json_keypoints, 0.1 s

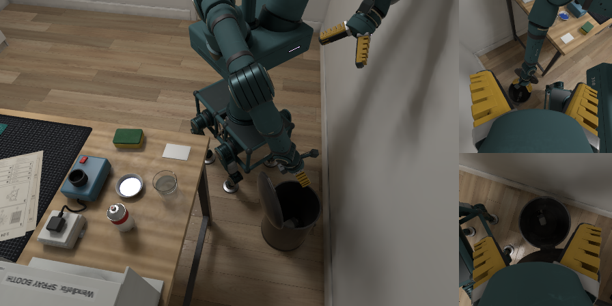R 489 -88 614, 16 46 -87, 95 -32 0, 87. L 438 -32 1098, 3 -75 -67, -100 -3 0, 87. Camera 805 -652 1585, -46 33 -82, 58 81 0
{"right": {"points": [470.2, -143.4, 719.2, 438.1, -71.4, 614.1, 539.7, -105.3, 614.4]}, "left": {"points": [435.4, 57.5, 1177.7, 385.0, -33.8, 1097.7, 492.0, -30.1, 1097.8]}}

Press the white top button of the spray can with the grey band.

{"right": {"points": [458.8, -147.3, 741.5, 426.9, -71.0, 639.4, 528.9, -104.0, 639.1]}, "left": {"points": [435.3, 57.7, 1177.5, 384.8, -33.6, 1097.5, 492.0, -29.9, 1097.6]}}
